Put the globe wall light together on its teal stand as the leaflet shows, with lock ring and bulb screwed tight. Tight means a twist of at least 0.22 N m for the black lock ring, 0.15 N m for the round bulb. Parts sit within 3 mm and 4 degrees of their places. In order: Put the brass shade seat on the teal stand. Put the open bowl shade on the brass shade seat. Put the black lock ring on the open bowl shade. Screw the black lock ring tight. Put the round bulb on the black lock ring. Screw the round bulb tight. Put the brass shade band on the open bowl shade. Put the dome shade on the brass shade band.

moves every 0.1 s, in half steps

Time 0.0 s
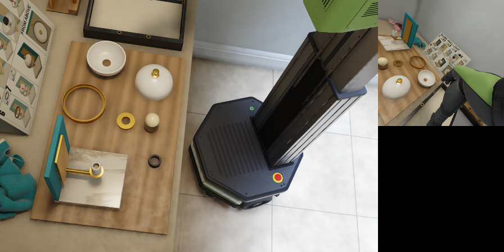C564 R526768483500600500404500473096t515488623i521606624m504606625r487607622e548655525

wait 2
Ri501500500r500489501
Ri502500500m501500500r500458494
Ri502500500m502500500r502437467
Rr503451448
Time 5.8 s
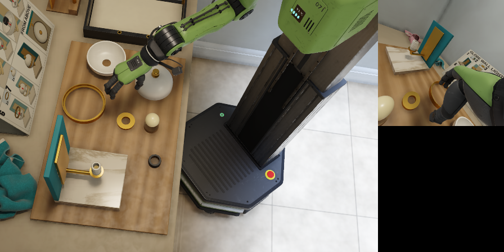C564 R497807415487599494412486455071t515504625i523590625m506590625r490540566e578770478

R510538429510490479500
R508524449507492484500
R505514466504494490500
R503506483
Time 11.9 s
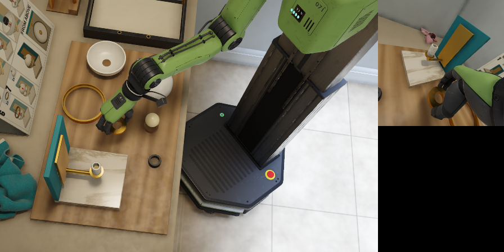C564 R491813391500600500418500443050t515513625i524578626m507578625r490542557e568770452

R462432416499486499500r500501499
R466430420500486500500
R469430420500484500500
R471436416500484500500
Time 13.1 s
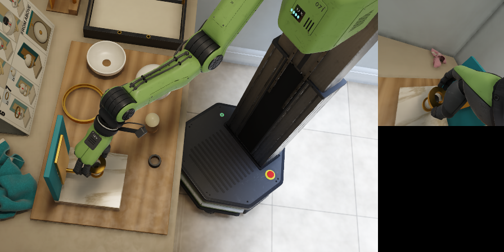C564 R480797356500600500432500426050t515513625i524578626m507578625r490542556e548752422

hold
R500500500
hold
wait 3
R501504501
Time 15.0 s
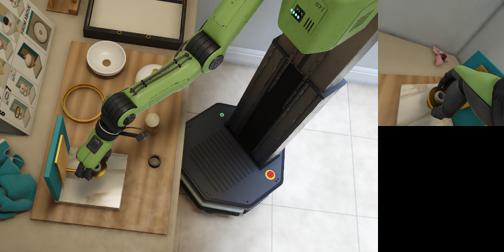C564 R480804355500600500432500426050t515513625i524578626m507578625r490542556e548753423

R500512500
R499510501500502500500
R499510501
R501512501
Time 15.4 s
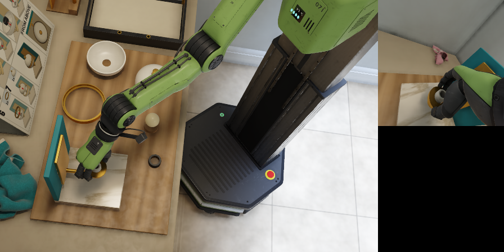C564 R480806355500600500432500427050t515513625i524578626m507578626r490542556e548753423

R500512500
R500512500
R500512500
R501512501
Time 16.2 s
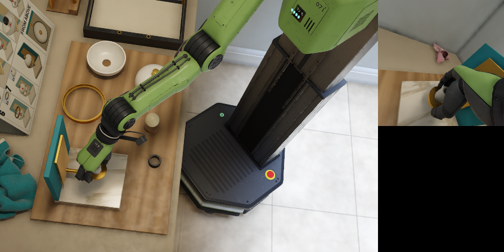C564 R480810355500600499432499427050t515513625i524578626m507578626r490542556e547752423

hold
hold
R499500499500500500500
hold
hold
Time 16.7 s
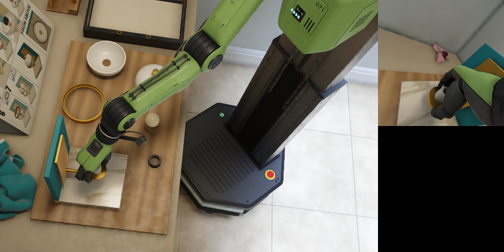C564 R480810355499600499432499427050t515513625i524578626m507578626r490542556e547752423

R500502500
hold
R500500500
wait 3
Rt500518497i499491498m500491498r500501500
Rt500508499i500496499m500496499
Rt500499500i500501500m500501500r500499500
Rt500498500i500502500m500502500r500499500
Rt500498500i500503500m500503500
Rt500497500i500504500m500504500
Rt500492500i500510500m500510500r500499503
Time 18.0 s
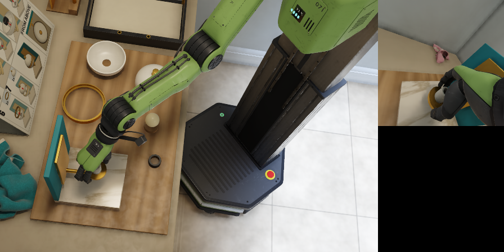C564 R480810355500600499432499427057t515509624i524581625m507582626r490542556e547752423

Rt500494500r500499505
Rr500498506
Rr500499506
hold
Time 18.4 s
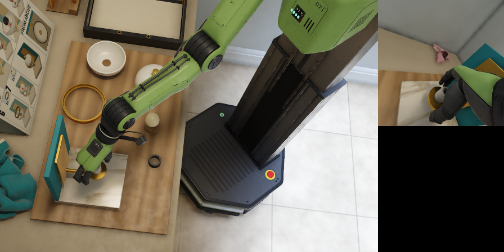C564 R480810355499600499432499427072t515503624i524590625m507590626r490540563e547752423

R500484500r500500503
R501464501501500499500t500499500i500502500m500501500
R500444511500502497500t500497500i500503500m500503500
R496434524500506497500
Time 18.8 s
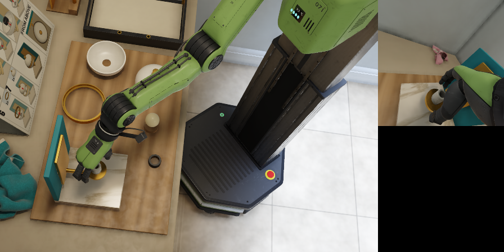C564 R480804356500600500431500427075t515502624i524592625m507591626r490540566e548753423

R488460552501516496500
R483504578503526491500
R483536598503532489500
R484538602503534491500
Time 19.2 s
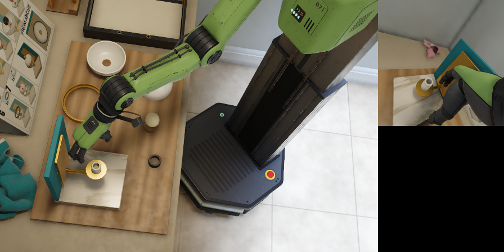C564 R477802370505600500421504439077t515501624i524593625m507593626r490540566e548757432

R487538605501534493500
R489536609503534494500
R489532612504534496500
R492528612503534497500
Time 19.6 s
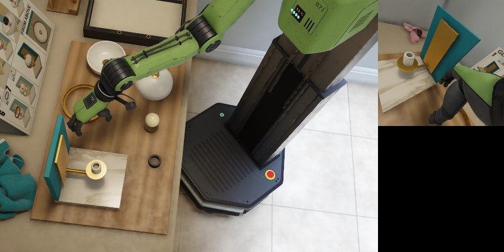C564 R475809391509600500409509460077t515500624i524593625m507593626r490540566e550763446

R494526612503534497500
R497524615504534499500
R500518615503534500500
R504514613503534503500
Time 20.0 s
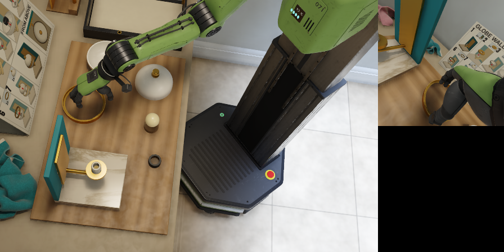C564 R474814414510599499402510483077t515500624i524593625m507593626r490540566e552765462

R509506614503534503500
R511498614504534504500
R511492614503532506500
R513490613503532508500
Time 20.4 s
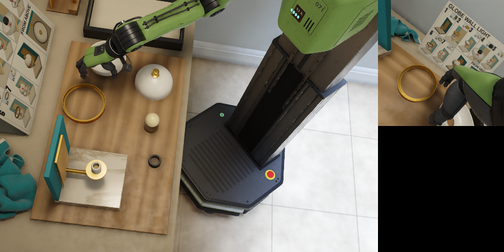C564 R476814437507600499401507507077t515500624i524593625m507593626r490540566e556765481

R514488603503530508500
R517488592503526508500
R514504566502514507500
R509526539501500504500
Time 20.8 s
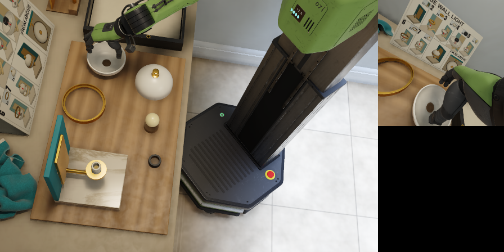C564 R479813455501600499403501524078t515500624i524593625m507593626r490540566e559760498

R504536516501492501500
R501532504500490500500
R500520497500492500500
hold
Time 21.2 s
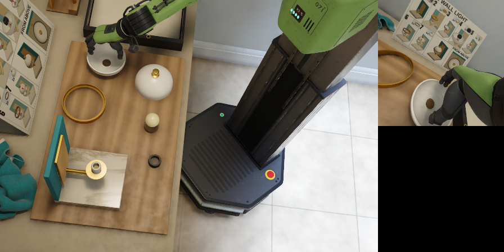C564 R479819457500600500402500519078t515500624i524593625m507593626r490540566e561760499

R500502500
R500500500
hold
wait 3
R500502500500498500500
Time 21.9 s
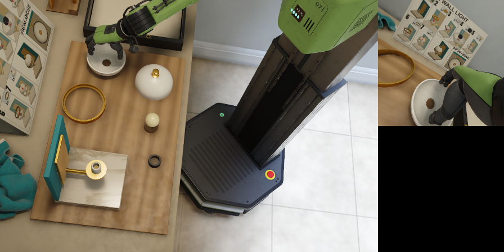C564 R479819457500600500402500518078t515500624i524593625m507593626r490540566e561760499

R503508500500496500500
R504512501500496500500
R504514501500496500500
R501512501500496500500
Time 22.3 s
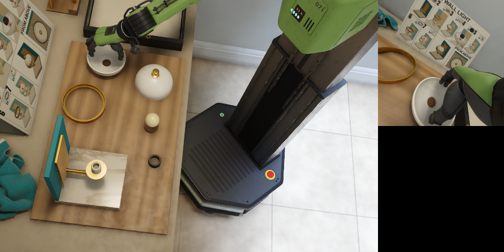C564 R480821457500600500401500515078t515500624i524593625m507593626r490540566e562760499

R501514501500496500500
R500512500500496500500
R501512499
R500510500500498500500
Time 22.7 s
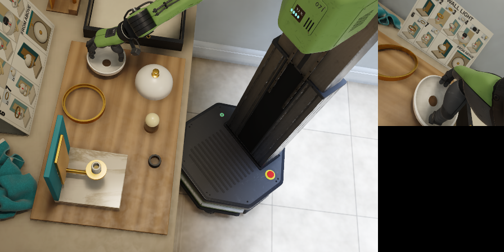C564 R480824457500600500401500513078t515500624i524593625m507593626r490540566e563761498

R500508500500498500500
Rt500497500i500504500m500503500
Rt500490500i500510500m500512500
Rm500513500
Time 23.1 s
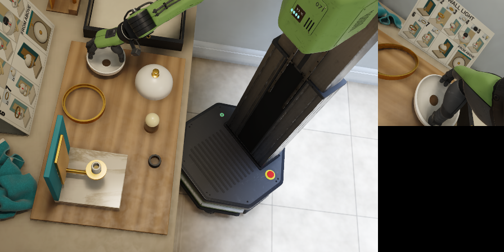C564 R480825457500600500401500512085t515498625i524600626m507596626r490540566e563761498

Rt500492499m499513499
Rt500490498i500503499m499512498
Rt501488497i500503499m499513497
Rt501486496i500503499m499513497
Rt501484495i500504498m499514497
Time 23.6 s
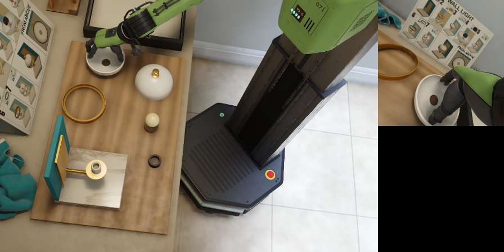C564 R480824457500600500401500512086t515499626i524601626m506599626r490540566e563761498

Rt501483495m499514497
Rt501481494m499515497
Rt501480494
Ri500503499m499517497
Rt502480493i500504498m499518496
Rt502480493i500505498
